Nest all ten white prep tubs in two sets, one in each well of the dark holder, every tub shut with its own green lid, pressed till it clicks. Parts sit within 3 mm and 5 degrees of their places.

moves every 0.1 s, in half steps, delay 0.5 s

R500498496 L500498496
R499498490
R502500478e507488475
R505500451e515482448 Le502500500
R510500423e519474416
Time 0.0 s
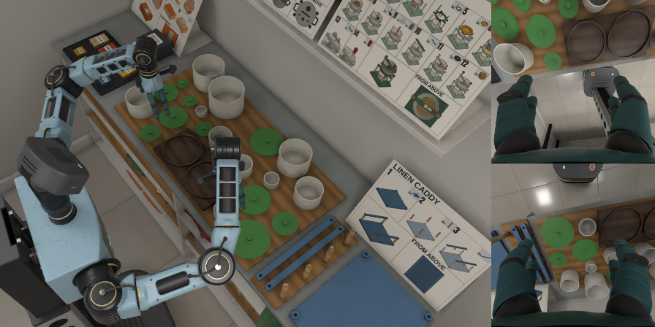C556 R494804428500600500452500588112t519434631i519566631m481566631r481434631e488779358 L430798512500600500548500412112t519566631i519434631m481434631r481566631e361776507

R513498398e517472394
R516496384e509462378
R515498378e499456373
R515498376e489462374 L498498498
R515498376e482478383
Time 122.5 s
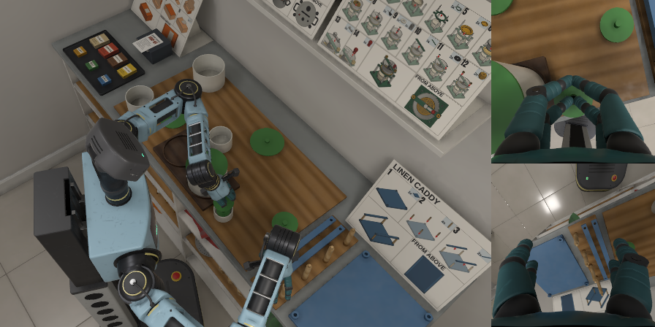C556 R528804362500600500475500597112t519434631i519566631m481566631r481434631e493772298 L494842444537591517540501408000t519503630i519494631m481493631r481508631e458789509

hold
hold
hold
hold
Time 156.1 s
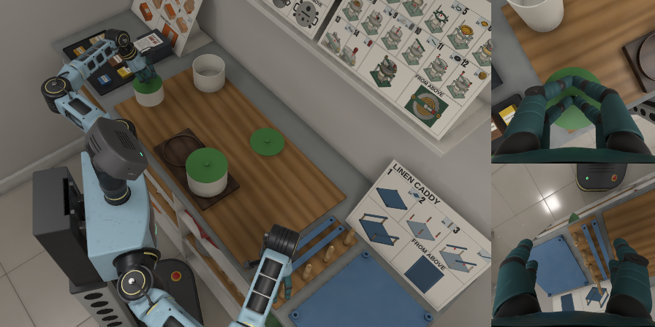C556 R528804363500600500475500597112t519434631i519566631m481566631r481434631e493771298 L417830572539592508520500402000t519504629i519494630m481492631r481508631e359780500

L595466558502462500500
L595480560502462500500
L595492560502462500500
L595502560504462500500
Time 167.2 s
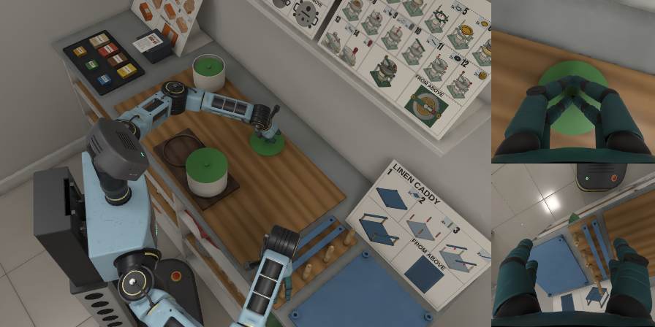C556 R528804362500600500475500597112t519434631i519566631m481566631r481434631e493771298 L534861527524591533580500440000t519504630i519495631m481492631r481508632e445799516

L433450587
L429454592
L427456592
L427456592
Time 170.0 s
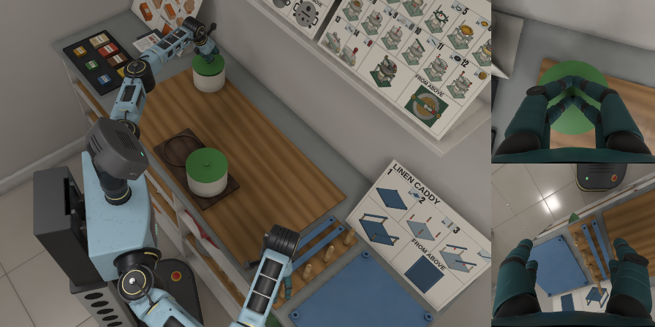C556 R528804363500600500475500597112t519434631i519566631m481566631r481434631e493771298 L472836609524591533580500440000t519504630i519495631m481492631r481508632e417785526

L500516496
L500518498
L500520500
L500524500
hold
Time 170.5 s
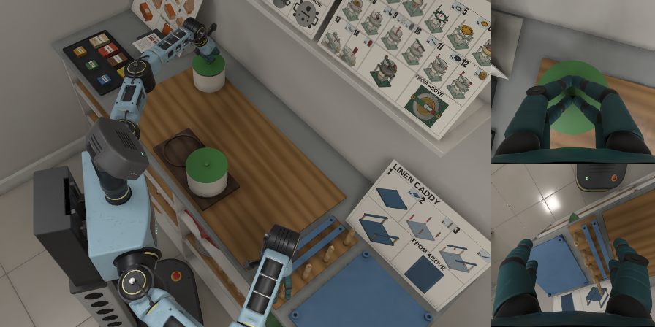C556 R528804363500600500475500597112t519434631i519566631m481566631r481434631e493771298 L472837609524591533580500440000t519504630i519495631m481492631r481508632e417786526

L500524502r500462470
hold
hold
hold
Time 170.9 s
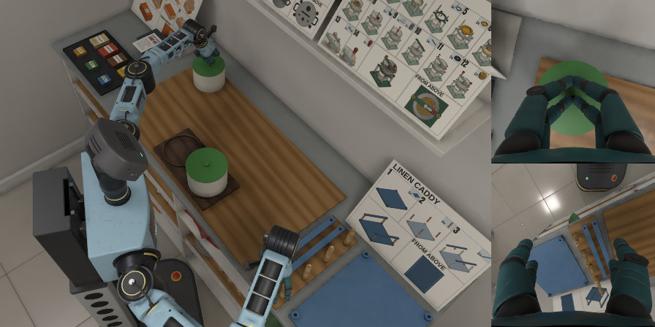C556 R528804362500600500475500597112t519434631i519566631m481566631r481434631e493771298 L472839609525591533580500440000t519504630i519495631m481492631r481508631e418786526

L500512502
L500500502
L500496502
L500492500
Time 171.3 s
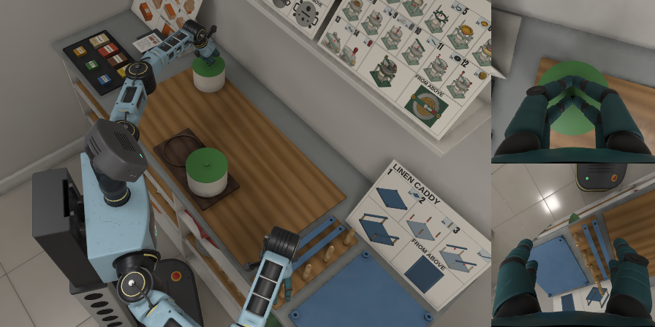C556 R528804362500600500475500597112t519434631i519566631m481566631r481434631e493771298 L472839609524591533580500441000t519504630i519495631m481492631r481507631e418787526

L500484498
L497474494
L494458483502506498500
L490452467500512500500
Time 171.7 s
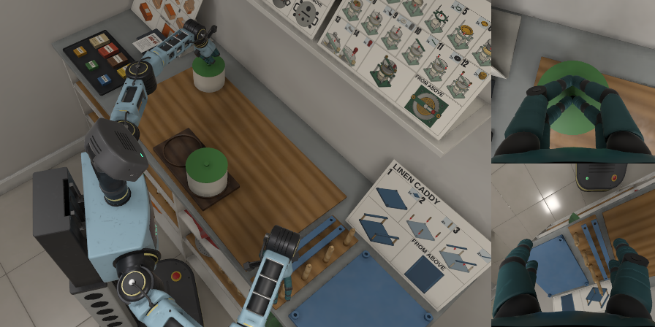C556 R528804362500600500475500597112t519434631i519566631m481566631r481434631e493771298 L472839609524592532580500440000t519504630i519495631m481492631r481507631e418787526

L488454445500522500500
L486462427500530500500
L482470409500540500500
L479474396498544500500
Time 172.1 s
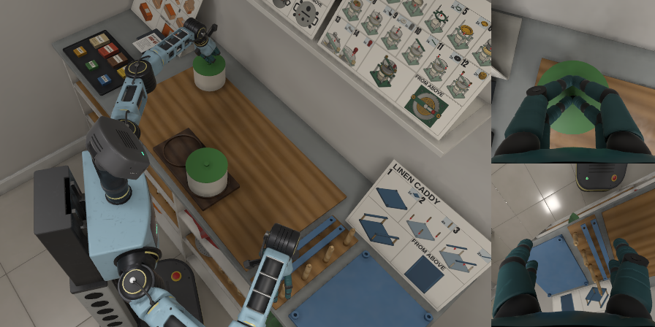C556 R528804363500600500475500597112t519434631i519566631m481566631r481434631e493771298 L473837609524591533580500440000t519504630i519495631m481492631r481507631e417786526

L476476388498548500500e411468477
L478478386496548500500
L478482386496550500500
L478488388496550500500
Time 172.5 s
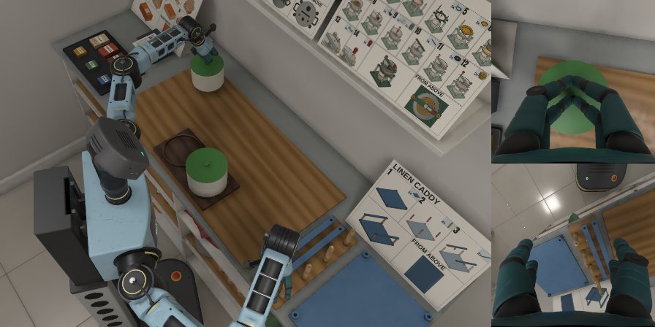C556 R528804363500600500475500597112t519434631i519566631m481566631r481434631e493771298 L471830600528591530571501430000t519504630i519495631m481492631r481507631e406782526

L476490388498550500500
L476490388498550500500
L476490386498550500500
L476492388498550500500
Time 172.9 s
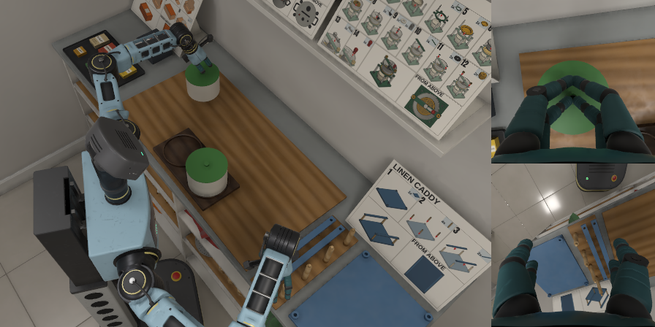C556 R528804363500600500475500597112t519434631i519566631m481566631r481434631e493771298 L468827581535591522550501413000t519504630i519495631m481492631r481507631e390776522

L476494388498548500500e456500468
L476496388498548500500
L476498388498550500500
L474500388498550502500
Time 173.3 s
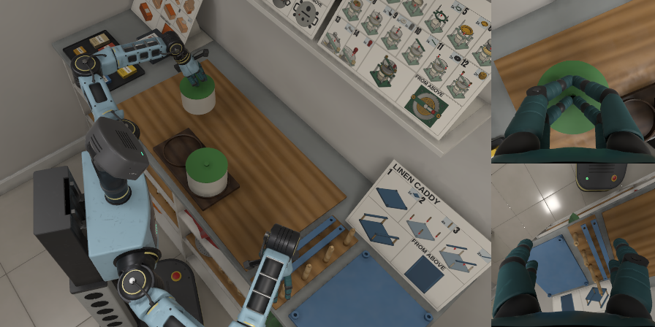C556 R528804363500600500475500597112t519434631i519566631m481566631r481434631e493771298 L464826562540591510522501402000t519504630i519495631m481492631r481507631e378772517

L474500388498550500500
L474502388498550500500
L474504390498548500500
L475504396498546502500e480508480
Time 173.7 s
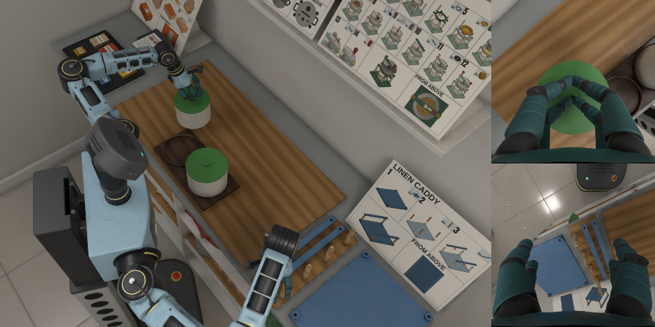C556 R528804363500600500475500597112t519434631i519566631m481566631r481434631e493771298 L460826543541591499494501400000t519504630i519495631m481492631r481507631e370770510

L479504412498540502500
L482504427498532500500
L487502449498524500500
L490500465500516500500
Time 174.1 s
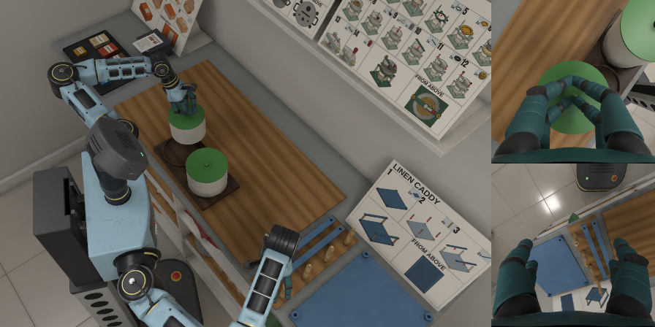C556 R528804363500600500475500597112t519434631i519566631m481566631r481434631e493771298 L456827523539591487465501406000t519504630i519495631m481492631r481507631e364770505

hold
hold
hold
hold
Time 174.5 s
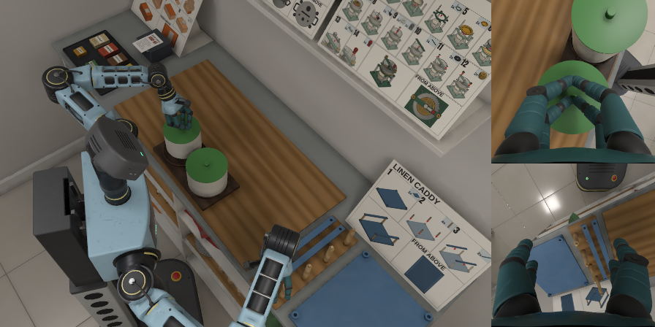C556 R528804363500600500475500597112t519434631i519566631m481566631r481434631e493771298 L453828508534591478445500416000t519504630i519495631m481492631r481507631e360771501

L496502498
L494508499
L494514499
L494516501
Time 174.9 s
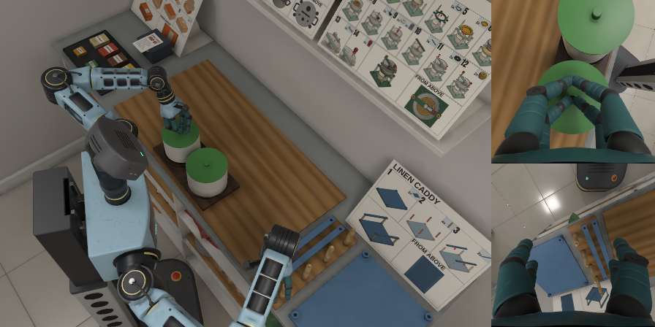C556 R528804363500600500475500597112t519434631i519566631m481566631r481434631e493771298 L452828505533591476441500419000t519504630i519495631m481492631r481507631e360771500

L496516500
L498512500
L498506498
hold
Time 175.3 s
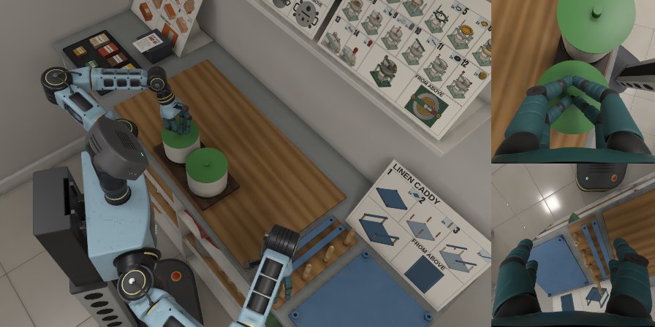C556 R528804363500600500475500597112t519434631i519566631m481566631r481434631e493771298 L452830505533591476441500419000t519504630i519495631m481492631r481507631e360771500

hold
hold
hold
L500498498
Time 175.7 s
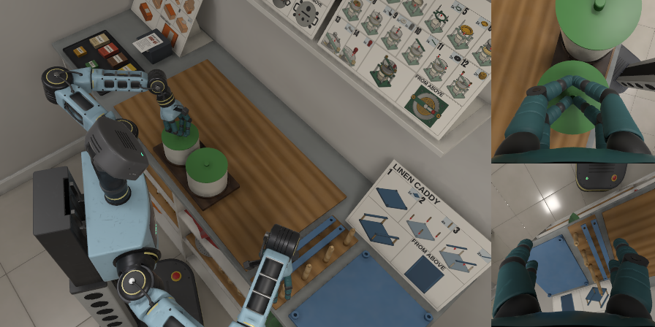C556 R528804363500600500475500597112t519434631i519566631m481566631r481434631e493771298 L451833506533591476441500419000t519504630i519495631m481492631r481507631e360771500

L502500498
L502504498
L500506498i500537470
L498506498t500484490i500528480m500530480r500471480
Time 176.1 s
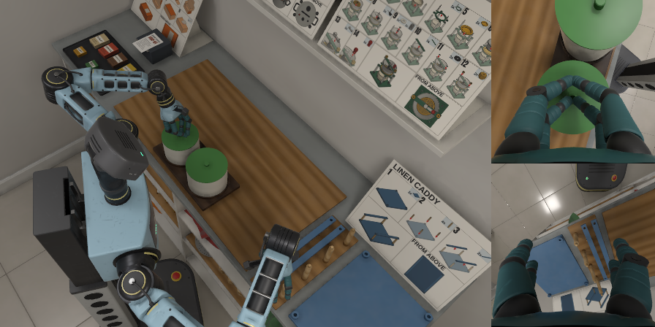C556 R528804363500600500475500597112t519434631i519566631m481566631r481434631e493771298 L451833505533591476441500419000t519504630i519495631m481492631r481507631e360771500

Lt500499498i500508494m500510494r500491494
Lt500510501i500492499m500495499r500506499
Lt500510502i500489501m500492500r500509500
Li500490501m500491500r500510500
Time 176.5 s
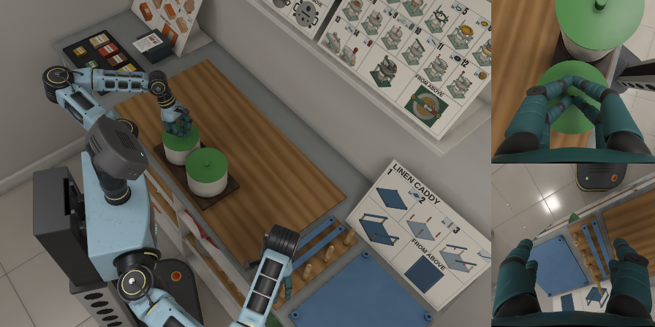C556 R528804363500600500475500597112t519434631i519566631m481566631r481434631e493771298 L452834505533591476441500419000t519504630i519495631m481492631r481507631e360771501

Lt500504501i500494501m500492501r500507501
Lm500497500r500502500
Lm500501500
Lr500499500
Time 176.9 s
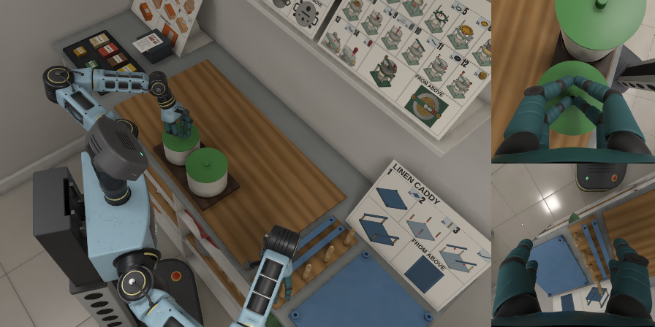C556 R528804362500600500475500597112t519434631i519566631m481566631r481434631e493771298 L452835505533591476441501419001t519509630i519492630m481491630r481509630e360771501

hold
hold
L498490498t500510500i500490500m500490500r500509500
L498480498
L498462498
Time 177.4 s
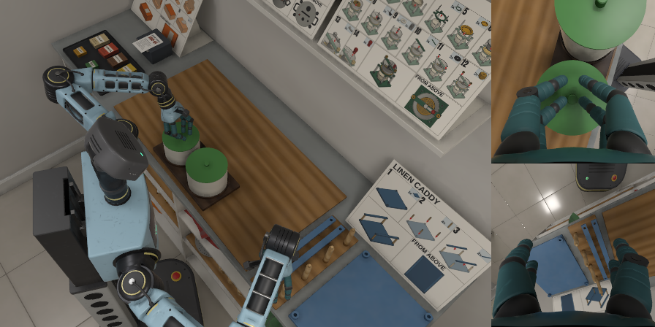C556 R528804362500600500475500597112t519434631i519566631m481566631r481434631e493771298 L452835505533591476441500419015t519515631i519484631m481484631r481516631e360771501

L496448496m500496500r500504500
L491438489e491506487
L484438480e484508480
L479446474e484512478
L479456472498502500500e484504478
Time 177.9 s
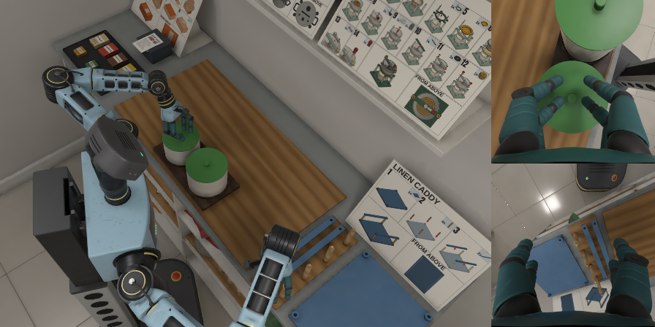C556 R528804362500600500475500597112t519434631i519566631m481566631r481434631e493771298 L452833505533591476441500419031t519524631i519477631m481477631r481523631e360770501

L481470476e490504483
L486480483
hold
L496496496
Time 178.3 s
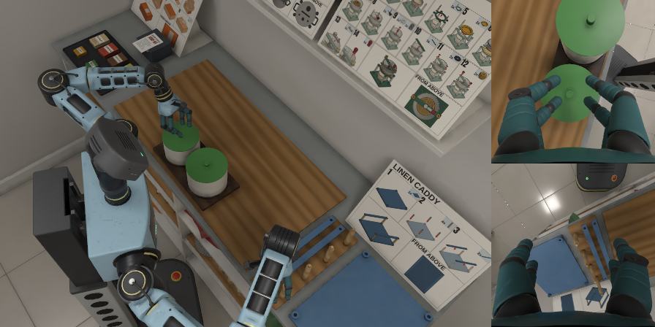C556 R528804362500600500475500597112t519434631i519566631m481566631r481434631e493771298 L450822503533592477441501419035t519525631i519475631m481475631r481525631e358771498

hold
hold
hold
hold
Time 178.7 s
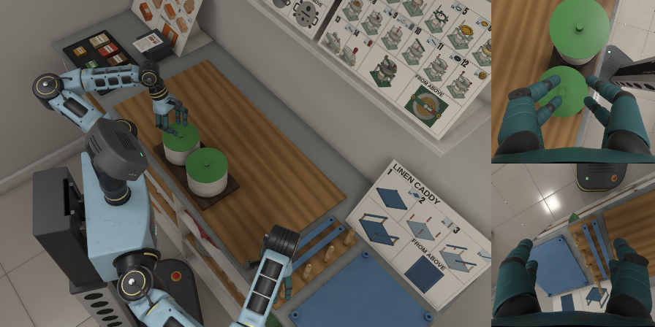C556 R528804362500600500475500597112t519434631i519566631m481566631r481434631e493771298 L447817500533591476440500420035t519525631i519475631m481475631r481525631e356772495

hold
hold
hold
hold
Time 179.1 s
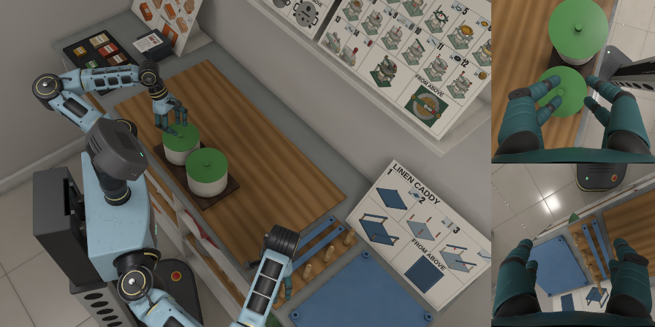C556 R528804362500600500475500597112t519434631i519566631m481566631r481434631e493771298 L447817499532591476440500420035t519525631i519475631m481475631r481525631e355772494

hold
hold
hold
